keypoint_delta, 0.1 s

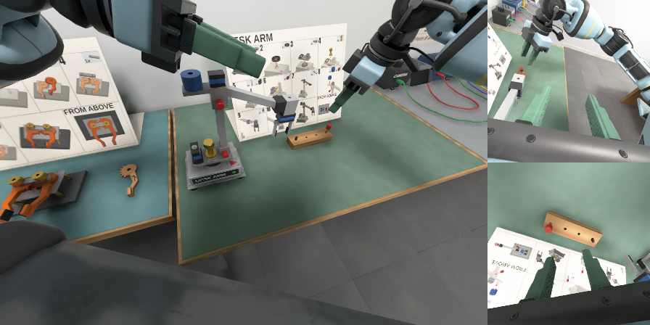R 252 244 395, -17 96 20, -60 7 -80, 41. L 6 78 225, 92 39 4, 11 -16 -98, 53. Base. Head 11 52. Camera 399, 0 79 62, 100 0 0

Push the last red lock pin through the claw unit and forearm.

R534535507501499502483493518 L500500500500500500500500500 E499500
